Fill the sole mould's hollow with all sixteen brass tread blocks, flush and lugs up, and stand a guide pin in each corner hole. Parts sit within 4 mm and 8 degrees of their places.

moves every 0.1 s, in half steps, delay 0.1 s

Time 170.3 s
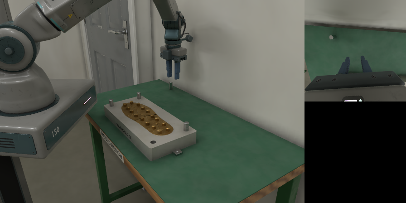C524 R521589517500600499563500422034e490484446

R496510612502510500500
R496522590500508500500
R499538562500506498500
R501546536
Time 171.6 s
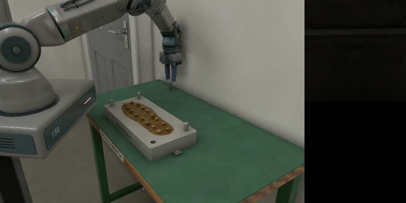C524 R520602542501600500557499418034e487505470

R502512500
R502522500
R500526500
R500526500
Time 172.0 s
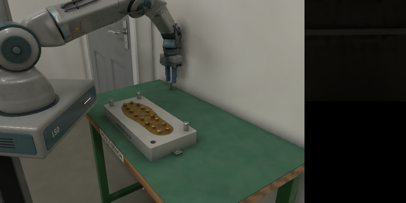C524 R520605542501600500557500418034e487507470

R500522500
R500514498
R500508498
hold
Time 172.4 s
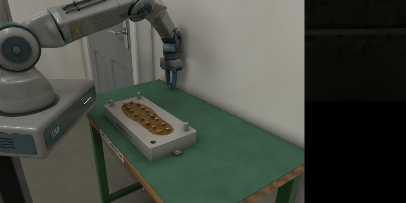C524 R520609542501600500557499418034e487510471

R500502500500500500466
hold
hold
hold
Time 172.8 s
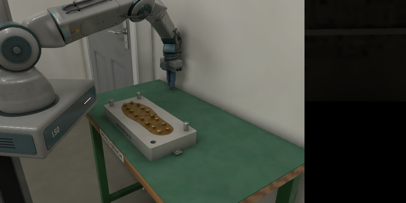C524 R520609542501600500557499418015e487510471

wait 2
R499486492
R496470478
R491438447e511426443
R485416416
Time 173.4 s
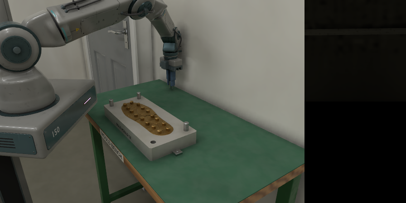C524 R520606540501600500557499418015e488507469

R481414390
R479432378
R477460372
R477482372e490432407
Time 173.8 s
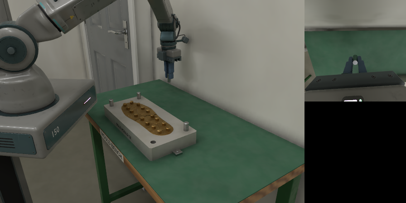C524 R517591520501600500557500418015e488485451

R477494372
R477498372
R477500372
R479500372
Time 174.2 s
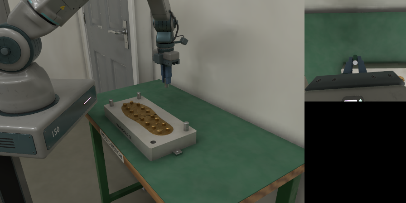C524 R512589494501600500557500418015e485472433

R479500372e473462421
R479500374e471466421
R477500374e468468425
R479498374
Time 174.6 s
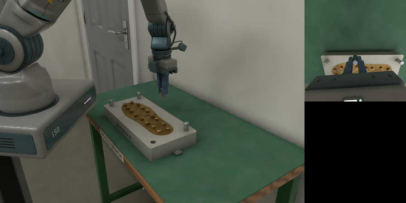C524 R507589467501600500557500418015e479463417

R479498372
R479500372
R479500374
R479500376
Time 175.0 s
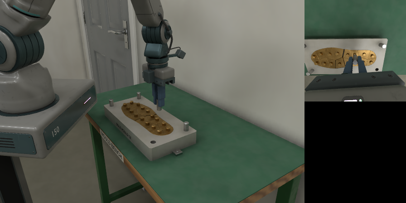C524 R502589441500600500557500418015e471457403

R480500384e460490434
R483502400e465496441
R488514427
R492526453
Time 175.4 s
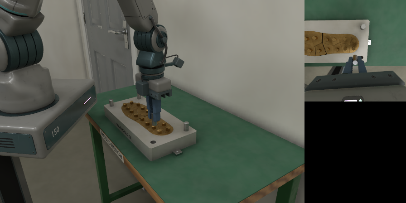C524 R498589417500600500557500418015e462455389

R496534478
R499536492
R500526500
R500514502
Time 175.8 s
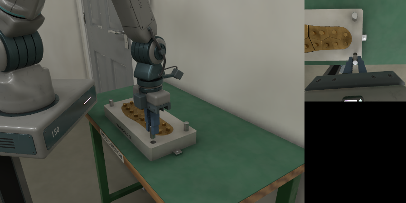C524 R497595411500600500557500418015e465458387

R500504500
hold
hold
hold
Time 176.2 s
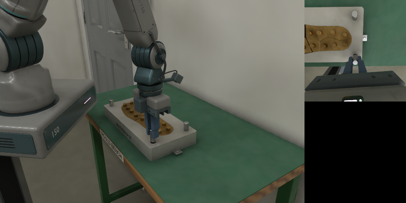C524 R497597411500600500557500418015e467459388

R500500500
R500504500
R500506500
R500508500
R500508500
R500510500
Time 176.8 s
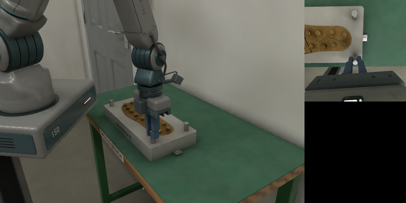C524 R497598411500600500557500418015e468459389

R500512500
R500512500
R500508500
R500506500
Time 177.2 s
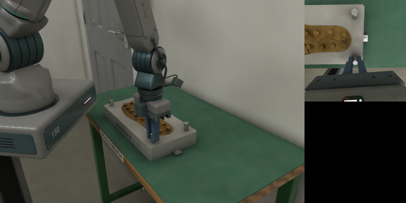C524 R497601411500600500557500418015e470461390

R500504500
hold
hold
R500502500500500500511
hold
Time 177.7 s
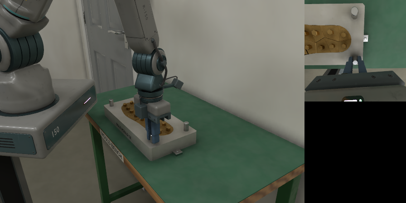C524 R497601411500600500557500418015e471461390

hold
hold
R498492500
R500480500
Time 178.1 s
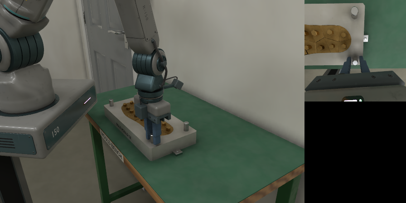C524 R497602411500600500557500418026e471461390

R500454502
R502424504
R505404514500500500540
R510396529500500500540
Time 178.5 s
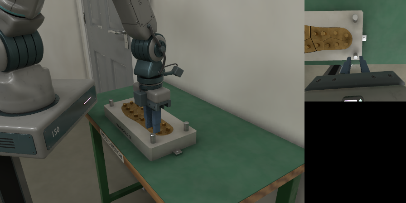C524 R497590412500600500557500418026e464456388

R514398543500500500540e433460510
R517400554500500502511e444466519
R517416556
R518440552
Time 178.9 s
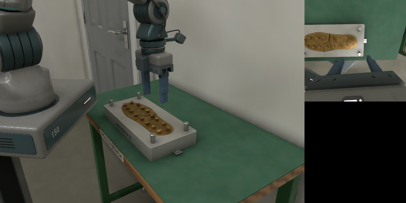C524 R500569421500600499557499418070e449447390

R513466541
R510484525502500500500
R505496514
R503500506
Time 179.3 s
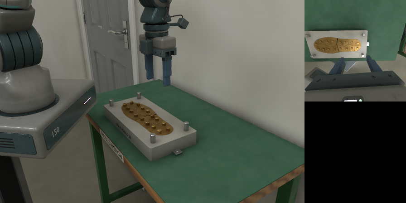C524 R503563428500600500557500418070e447445395

hold
hold
hold
hold
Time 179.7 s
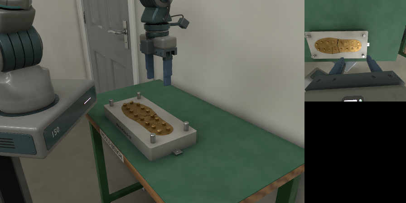C524 R503563428500600500557500418070e447445395

hold
hold
hold
hold
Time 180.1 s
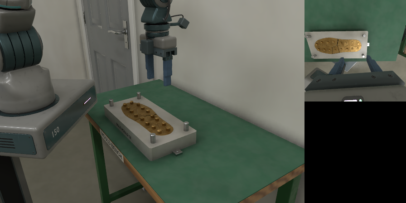C524 R503563428500600500557500418070e447445394

done
